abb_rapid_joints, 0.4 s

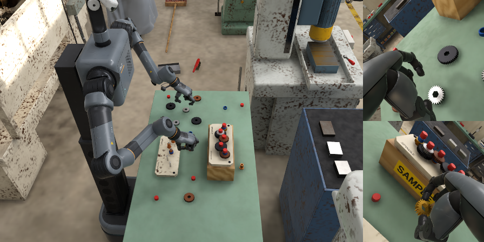R joints 13 62 -68 128 -5 -59 76, 400 -132 119, 0 0 -100, 98 20 0, 14, tips 16 26 107, 26 67 109, 6 45 63, -14 43 57. L joints -19 69 -44 120 -14 -33 74, 352 271 59, 0 0 -100, -99 16 0, 30, tips 17 -14 108, 27 -78 109, 6 -44 75, -13 -40 66. Torso joints 859. Base. Camera 528 -1193 1358, -10 71 -70, 99 9 -5
T_ROB_R: MoveAbsJ [12.9,61.9,-68.2,128.2,-4.8,-58.9,75.9], vmax, fine, tool0;
T_ROB_R: g_MoveTo 13.6;
T_ROB_R: Set_thumb [16.0,25.6,107.0];
T_ROB_R: Set_index [25.8,66.7,108.9];
T_ROB_R: Set_middle [5.6,44.7,63.3];
T_ROB_R: Set_ring [-13.5,42.6,56.6];
T_ROB_L: MoveAbsJ [-19.5,69.3,-43.9,119.7,-14.5,-33.3,74.5], vmax, fine, tool0;
T_ROB_L: g_MoveTo 30.0;
T_ROB_L: Set_thumb [17.2,-14.5,108.3];
T_ROB_L: Set_index [26.9,-78.3,108.9];
T_ROB_L: Set_middle [5.6,-43.6,74.9];
T_ROB_L: Set_ring [-13.1,-40.3,66.5];
Set_torso [858.5];
Set_base [0.0,0.0,0.0];

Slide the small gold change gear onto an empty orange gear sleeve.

T_ROB_R: MoveAbsJ [12.4,47.4,-77.0,127.7,-14.9,-72.6,77.9], vmax, fine, tool0;
T_ROB_R: g_MoveTo 0.0;
T_ROB_R: Set_thumb [18.3,37.1,102.8];
T_ROB_R: Set_index [24.8,52.8,101.9];
T_ROB_R: Set_middle [5.6,44.2,63.9];
T_ROB_R: Set_ring [-13.3,41.9,57.2];
T_ROB_L: MoveAbsJ [-19.6,69.4,-43.9,119.9,-14.5,-33.3,74.5], vmax, fine, tool0;
T_ROB_L: g_MoveTo 30.5;
T_ROB_L: Set_thumb [17.1,-14.4,108.2];
T_ROB_L: Set_index [27.2,-78.3,108.9];
T_ROB_L: Set_middle [5.6,-43.4,74.3];
T_ROB_L: Set_ring [-13.2,-40.3,66.6];
